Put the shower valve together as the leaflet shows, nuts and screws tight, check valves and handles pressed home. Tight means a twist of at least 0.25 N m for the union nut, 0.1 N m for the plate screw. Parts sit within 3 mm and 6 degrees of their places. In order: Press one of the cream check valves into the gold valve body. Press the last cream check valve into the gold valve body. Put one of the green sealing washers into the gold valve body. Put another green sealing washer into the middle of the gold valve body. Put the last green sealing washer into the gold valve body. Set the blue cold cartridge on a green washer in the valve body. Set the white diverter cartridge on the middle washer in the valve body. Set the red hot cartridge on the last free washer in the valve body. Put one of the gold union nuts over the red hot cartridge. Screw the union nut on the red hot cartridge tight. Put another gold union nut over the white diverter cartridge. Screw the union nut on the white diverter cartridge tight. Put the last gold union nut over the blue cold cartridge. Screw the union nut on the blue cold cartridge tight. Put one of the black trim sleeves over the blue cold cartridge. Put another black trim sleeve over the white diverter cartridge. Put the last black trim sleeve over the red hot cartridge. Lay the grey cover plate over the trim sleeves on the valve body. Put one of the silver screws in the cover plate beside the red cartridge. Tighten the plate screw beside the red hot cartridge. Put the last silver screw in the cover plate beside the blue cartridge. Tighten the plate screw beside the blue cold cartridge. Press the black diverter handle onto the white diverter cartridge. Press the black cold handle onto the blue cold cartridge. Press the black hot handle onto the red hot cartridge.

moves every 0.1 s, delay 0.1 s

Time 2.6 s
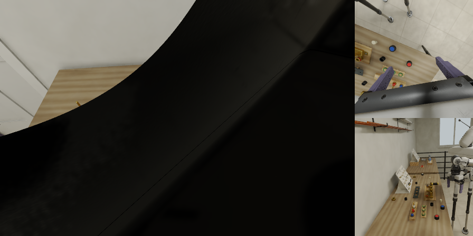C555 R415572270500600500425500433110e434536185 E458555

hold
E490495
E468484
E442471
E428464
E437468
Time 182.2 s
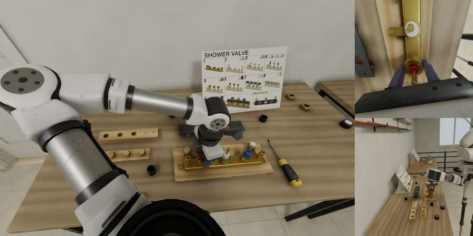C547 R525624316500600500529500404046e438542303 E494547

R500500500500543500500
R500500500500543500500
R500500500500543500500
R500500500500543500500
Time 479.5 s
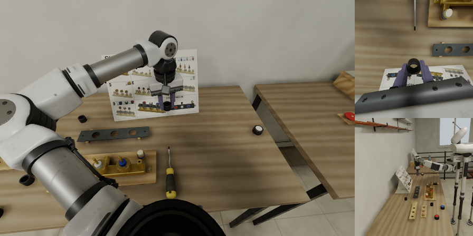C547 R489602359500600500405500469031e426554298 E494547

R468500456499498500500
R468500456499498500500
R468500456499498500500
R469500456499498500500
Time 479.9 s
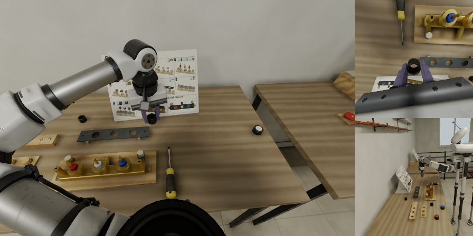C547 R476601342500600501406500466031e416555278 E494547

R469499457499498500500
R469499457499498500500
R469499456500498500500e496499436
R470502458500498500500e502493435
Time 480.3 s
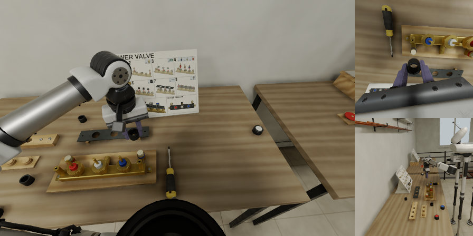C547 R465601326500600500407500464031e410559256 E494547

R476512467499498500500e504499448
R484523478499498500500
R491528489
R496524496
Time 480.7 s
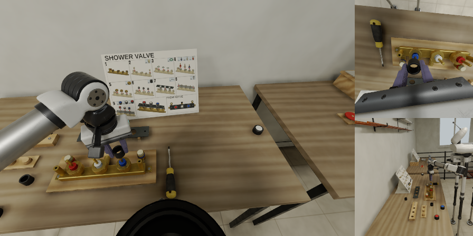C547 R455606312500600500408500461031e411559235 E494547

R500516499
R500508501
R500503501
R500501500
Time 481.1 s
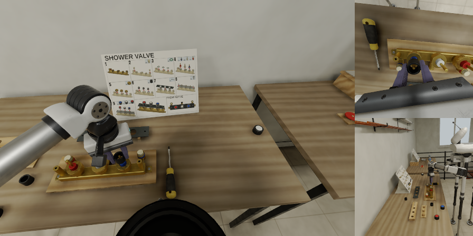C547 R454612312500600500408500461031e411563233 E494547

hold
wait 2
R500502501
R500504501
R500505501
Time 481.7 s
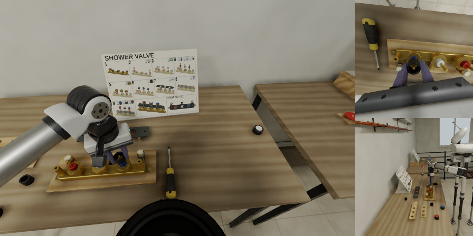C547 R454613312500600500408500461031e410563233 E494547

R499504501
R499504501
R500504500
R500505500
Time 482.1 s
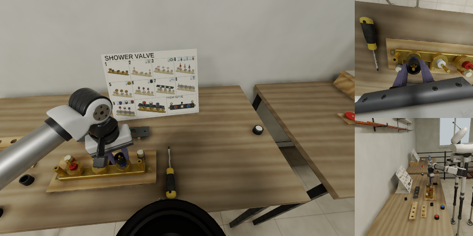C547 R454615312500600500408500461031e410564234 E494547

R500505500
R500505500
R500504500
R500504500
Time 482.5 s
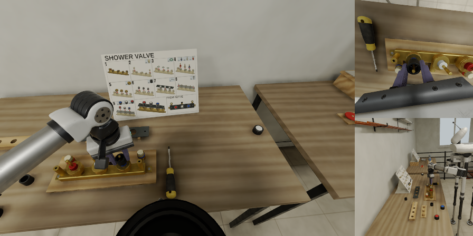C547 R454617312500600500408500461031e410565234 E494547

R500504500
R500505500
R500505500
R500505500
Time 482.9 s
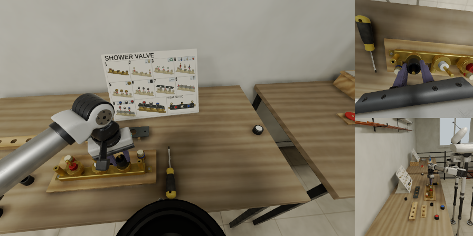C547 R454618312500600500408500461031e410566234 E494547

R500504500
R500503500
R500500500
hold
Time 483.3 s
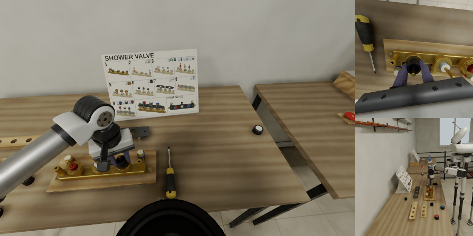C547 R454619312500600500408500461031e410567234 E494547

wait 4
R500500500500500500517
hold
hold
hold
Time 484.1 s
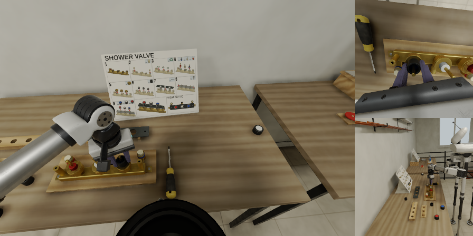C547 R454619312500600500408500461038e410566234 E494547

hold
hold
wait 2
R500490500
R500479500
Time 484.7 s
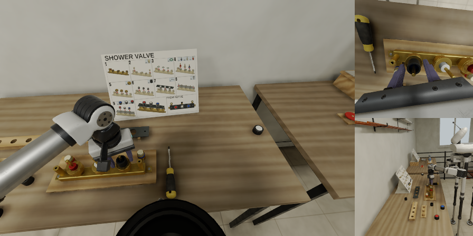C547 R454619312500600500408500461048e410566234 E494547

R500466500
R498460502
R486466514500498500500
R473479525500496500500
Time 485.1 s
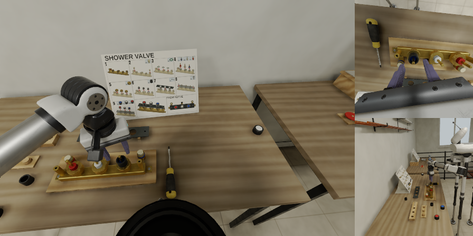C547 R454605313500600500408500461048e411561234 E494547

R463494534500495500500
R460502537500494500500
R460506538500494500500
R460507538500494500500
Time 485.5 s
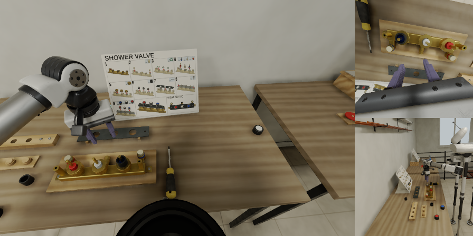C547 R439603326500600500411500454048e410559241 E494547

R460507538500494501500
R460507538500494501500
R460507538501494501500
R460507538501494501500
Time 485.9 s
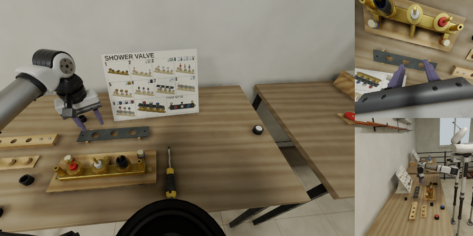C547 R423605341501600499415500447048e410560252 E494547

R459507538501494501500
R460506538501494501500
R460507538500494501500
R460506539500494501500
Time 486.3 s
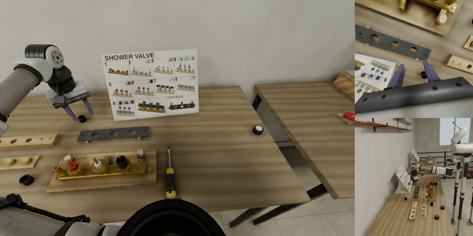C547 R407608357500600500420500440048e411562265 E494547

R459507539501494501500
R460508538501495501500
R464518533501495501500
R471529528500496501500
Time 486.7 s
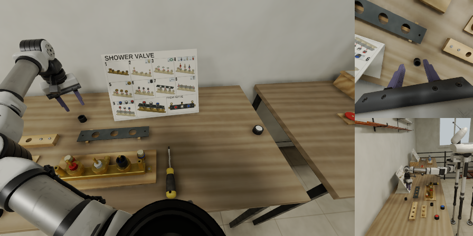C547 R393610370501600500424500435048e416563284 E494547

R482539516
R493541507
R498537501
R499528500
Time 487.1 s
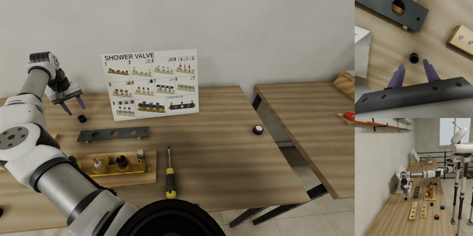C547 R386623377500600499427500432048e421570295 E494547

R500518500
R500510500
hold
hold
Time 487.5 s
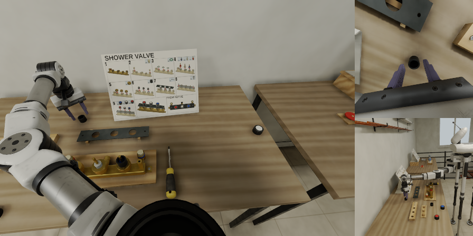C547 R386632377500600500427500432048e420574294 E494547

R500500500
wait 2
R500503500500500500503
R500506500500500500496
R500510501
R499512501500500500494
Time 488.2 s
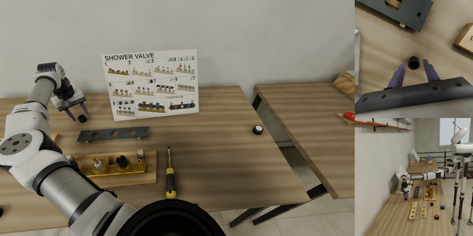C547 R385633377500600500427500432048e420575294 E494547

R499511501500500500505
R499509500
R500505500
R500504500
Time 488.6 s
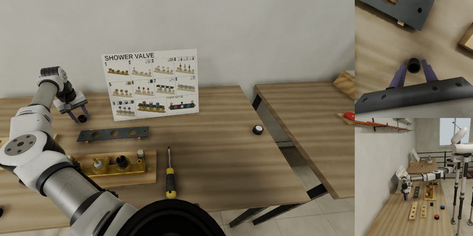C547 R385637378500600500427500432042e420577295 E494547

hold
hold
hold
R500500500500500500481
hold
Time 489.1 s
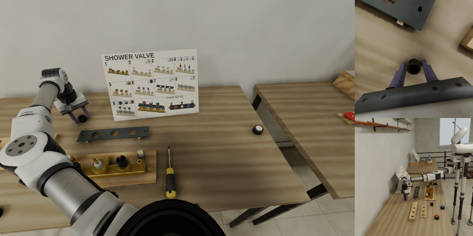C547 R385638378500600500427500432042e420578295 E494547

hold
hold
hold
hold
hold
R500500500500500500504
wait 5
R500490500
R501479499
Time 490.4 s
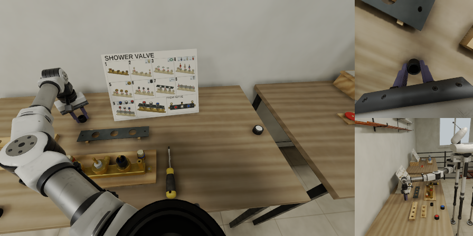C547 R385638378500600500427500432030e420578295 E494547

R501465499
R502457497
R506453492
R511454485
